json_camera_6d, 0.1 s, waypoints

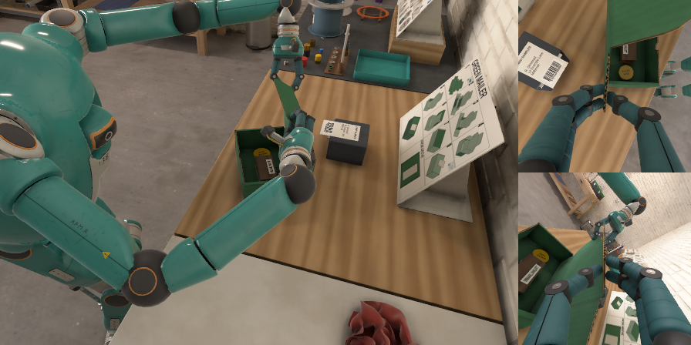R 84 -116 838, 7 -59 81, 52 -67 -53, 3, tips 0 -11 145, 12 10 146, -12 8 146. L 82 -243 1060, 0 96 27, -99 4 -15, 0, tips 0 8 144, 12 -6 146, -12 -6 146. Base. Camera 742, 1 -72 -70
{"right": {"position": [0.084, -0.116, 0.838], "rotation": [-0.850, -0.460, -0.257, 0.522, -0.667, -0.532], "gripper": 0.003, "thumb": [0.000, -0.011, 0.145], "index": [0.012, 0.010, 0.146], "middle": [-0.012, 0.008, 0.146]}, "left": {"position": [0.082, -0.243, 1.060], "rotation": [0.155, 0.269, -0.951, -0.988, 0.045, -0.148], "gripper": 0.000, "thumb": [0.000, 0.008, 0.144], "index": [0.012, -0.006, 0.146], "middle": [-0.012, -0.006, 0.146]}, "base": [0.000, 0.000, 0.000]}

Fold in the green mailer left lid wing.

{"right": {"position": [0.083, -0.116, 0.839], "rotation": [-0.851, -0.458, -0.257, 0.520, -0.668, -0.532], "gripper": 0.027, "thumb": [0.000, -0.023, 0.145], "index": [0.012, 0.021, 0.146], "middle": [-0.012, 0.021, 0.146]}, "left": {"position": [0.083, -0.244, 1.059], "rotation": [0.157, 0.269, -0.950, -0.988, 0.043, -0.151], "gripper": 0.000, "thumb": [0.000, -0.018, 0.128], "index": [0.012, 0.015, 0.135], "middle": [-0.012, 0.015, 0.135]}, "base": [0.000, 0.000, 0.000]}
